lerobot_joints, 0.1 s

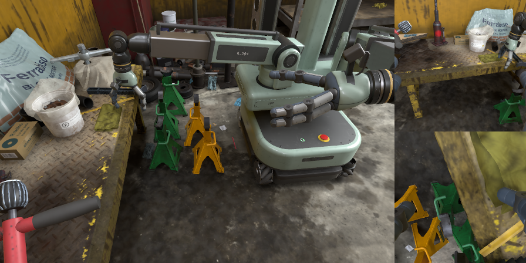R joints 83 100 183 4 -96 25, 142 -777 480, 8 -7 -99, -30 -95 4, 101, tips 0 -59 146, 12 47 147, -12 72 147. L joints -29 106 244 76 -81 19, 540 -370 759, -27 -95 -18, -96 28 0, 126, tips 0 75 145, 12 -74 147, -12 -74 147. Torso joints 106. Camera 916 -546 1024, -73 3 -68, 8 100 -4
{"right_j1.pos": 83.0, "right_j2.pos": 100.3, "right_j3.pos": 183.4, "right_j4.pos": 4.2, "right_j5.pos": -95.6, "right_j6.pos": 24.6, "right_grip.pos": 80, "right_thumb_x.pos": 0.0, "right_thumb_y.pos": -58.9, "right_thumb_z.pos": 146.0, "right_index_x.pos": 11.5, "right_index_y.pos": 47.4, "right_index_z.pos": 146.9, "right_middle_x.pos": -11.5, "right_middle_y.pos": 72.0, "right_middle_z.pos": 146.8, "left_j1.pos": -29.0, "left_j2.pos": 106.4, "left_j3.pos": 243.7, "left_j4.pos": 76.5, "left_j5.pos": -80.8, "left_j6.pos": 18.6, "left_grip.pos": 100, "left_thumb_x.pos": 0.0, "left_thumb_y.pos": 75.1, "left_thumb_z.pos": 145.5, "left_index_x.pos": 11.5, "left_index_y.pos": -74.1, "left_index_z.pos": 146.5, "left_middle_x.pos": -11.5, "left_middle_y.pos": -74.1, "left_middle_z.pos": 146.5, "t1.pos": 106.0}

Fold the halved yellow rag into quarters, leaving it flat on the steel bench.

{"right_j1.pos": 83.2, "right_j2.pos": 99.7, "right_j3.pos": 173.0, "right_j4.pos": 5.4, "right_j5.pos": -93.7, "right_j6.pos": 27.6, "right_grip.pos": 81, "right_thumb_x.pos": 0.0, "right_thumb_y.pos": -59.1, "right_thumb_z.pos": 146.0, "right_index_x.pos": 11.5, "right_index_y.pos": 47.8, "right_index_z.pos": 146.9, "right_middle_x.pos": -11.5, "right_middle_y.pos": 71.4, "right_middle_z.pos": 146.8, "left_j1.pos": -29.0, "left_j2.pos": 106.4, "left_j3.pos": 243.6, "left_j4.pos": 76.5, "left_j5.pos": -80.8, "left_j6.pos": 18.6, "left_grip.pos": 100, "left_thumb_x.pos": 0.0, "left_thumb_y.pos": 75.2, "left_thumb_z.pos": 145.4, "left_index_x.pos": 11.5, "left_index_y.pos": -74.1, "left_index_z.pos": 146.5, "left_middle_x.pos": -11.5, "left_middle_y.pos": -74.1, "left_middle_z.pos": 146.5, "t1.pos": 106.0}
